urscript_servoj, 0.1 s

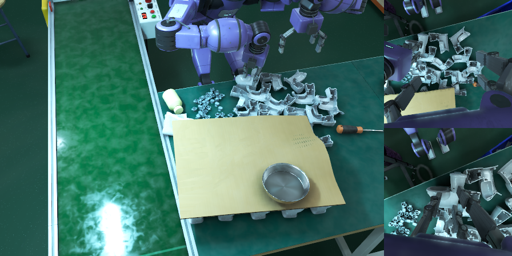R joints 130 62 -76 118 -72 88 -61, 486 -17 82, -14 4 -99, 56 83 -4, 34. L joints 131 69 -53 104 -71 115 -110, 558 125 251, 0 0 -100, 0 100 0, 128. Torso joints 216. Camera 1582 -552 1185, -61 16 -78, 23 97 1
servoj([2.2739, 1.0879, -1.3343, 2.0569, -1.2487, 1.5272, -1.0643]) # right
rq_move(188) # right
servoj([2.2802, 1.2120, -0.9174, 1.8136, -1.2385, 2.0131, -1.9121]) # left
rq_move(0) # left
set_torso([0.216])

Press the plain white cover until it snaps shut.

servoj([2.2627, 1.0902, -1.3393, 2.0668, -1.2646, 1.5149, -1.0617]) # right
rq_move(187) # right
servoj([2.2805, 1.2112, -0.9178, 1.8114, -1.2392, 2.0136, -1.9135]) # left
